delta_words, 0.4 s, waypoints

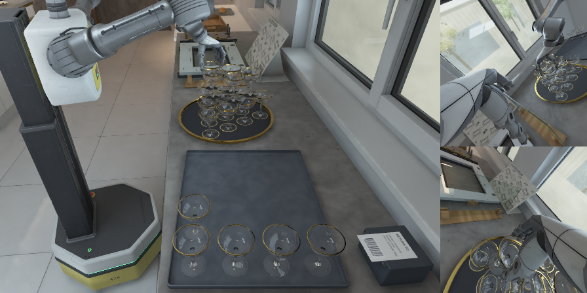R -45 484 1309, 0 100 2, 74 -2 67, 80, tips 11 4 134, 25 102 137, 6 98 135, -10 98 131. L -226 320 1595, 28 95 -13, -87 31 38, 104, tips 9 10 133, 25 -112 135, 6 -113 135, -11 -113 131. Base. Camera 704, 0 58 81, 100 0 0

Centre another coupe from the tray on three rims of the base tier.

R right 0 tipnear 1 open 2t500499500i500502500m501502500r500501500 L right 0 tipaway 0i500500500m500500500 B500500500
